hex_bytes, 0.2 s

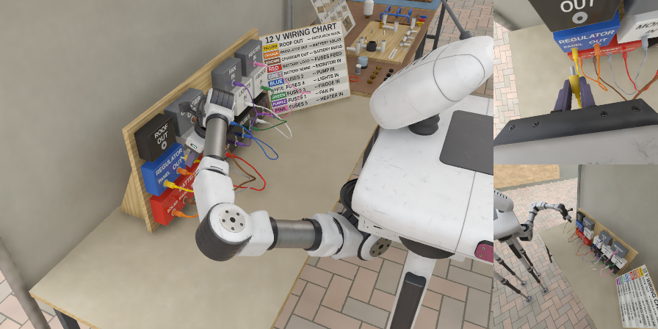R -186 740 993, -43 89 18, 40 1 92, 16. Base. Camera 1051, -3 61 79, 100 4 0

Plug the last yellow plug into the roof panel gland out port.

89387B8327CC7E4853FFF800800800
